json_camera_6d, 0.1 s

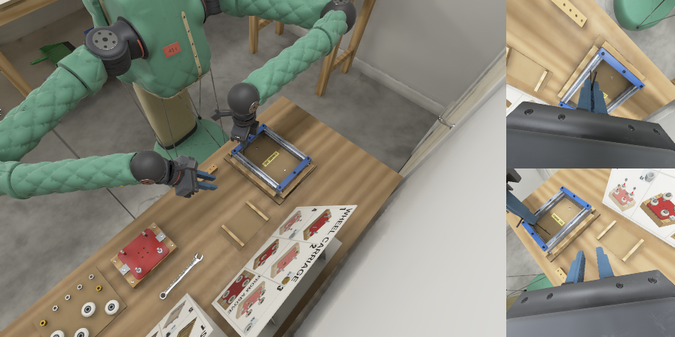R -126 43 898, 68 22 69, 21 85 -48, 22. L -30 -87 981, -2 49 87, 31 -83 47, 2. Base. Camera 974, 2 -49 -87
{"right": {"position": [-0.126, 0.043, 0.898], "rotation": [0.699, -0.471, -0.538, 0.207, 0.854, -0.477], "gripper": 0.022}, "left": {"position": [-0.030, -0.087, 0.981], "rotation": [-0.949, -0.281, 0.140, 0.314, -0.826, 0.468], "gripper": 0.002}, "base": [0.000, 0.000, 0.000]}

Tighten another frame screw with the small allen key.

{"right": {"position": [-0.126, 0.043, 0.898], "rotation": [0.699, -0.471, -0.539, 0.208, 0.854, -0.477], "gripper": 0.022}, "left": {"position": [-0.011, -0.073, 0.970], "rotation": [-0.988, 0.127, -0.090, -0.155, -0.859, 0.488], "gripper": 0.000}, "base": [0.000, 0.000, 0.000]}
